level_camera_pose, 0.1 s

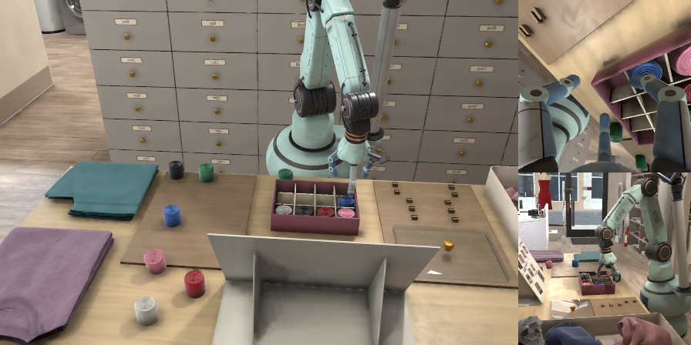R 258 737 1165, 2 98 17, -92 9 -39, 81, tips 0 -48 147, 42 25 147, -42 24 146. Base. Camera 822, 0 52 85, 100 1 0
R564684541502598517408509461081t500500500i500500500m500500500 B500500500

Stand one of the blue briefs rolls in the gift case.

R565685543502598517408509461081
